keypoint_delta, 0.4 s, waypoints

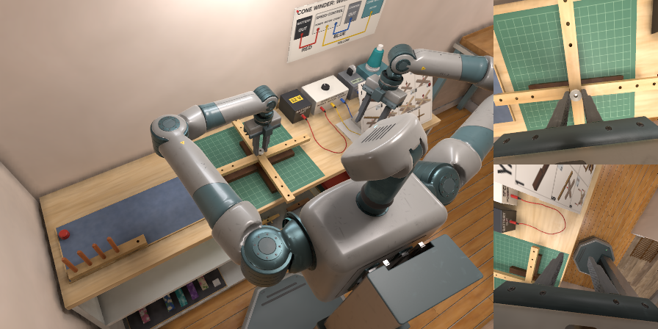R 450 852 832, -11 99 -9, 64 0 -77, 60. L 78 995 824, 0 100 0, 87 0 50, 29. Base. Camera 1101, 2 80 60, 100 -3 0

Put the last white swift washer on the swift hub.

R500500500 L501511500496500498503500502 B500500500
